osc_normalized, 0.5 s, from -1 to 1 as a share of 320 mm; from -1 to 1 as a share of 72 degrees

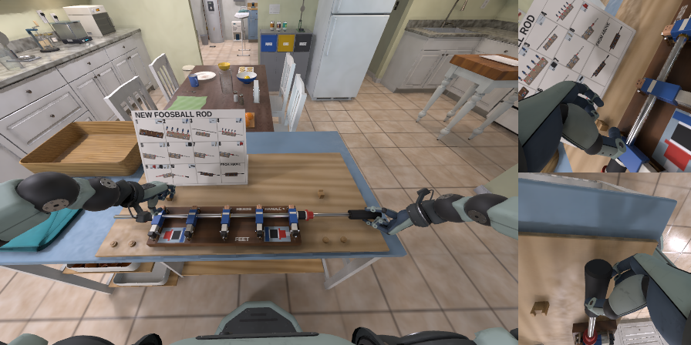R 413 -374 883, 58 75 -33, -48 -2 -88, 17, tips 14 19 104, 14 60 105, 5 38 53, -8 37 47. L 439 285 936, 0 0 -100, -94 34 0, 24, tips 13 -14 91, 14 -65 91, 6 -36 63, -8 -34 55. Base. Camera 132 -3 1410, 68 -2 -73, -2 -100 0

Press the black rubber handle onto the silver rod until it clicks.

[0.000, 0.000, 0.000, 0.000, 0.000, 0.000, 0.22, -0.003, -0.037, 0.001, -0.004, 0.040, 0.001, 0.000, 0.000, 0.016, 0.000, -0.003, 0.012, 0.000, 0.000, 0.000, 0.000, 0.000, 0.000, 0.39, 0.000, 0.000, 0.000, 0.000, 0.000, 0.000, 0.000, 0.000, 0.000, 0.000, 0.000, 0.000, 0.000, 0.000, 0.000]
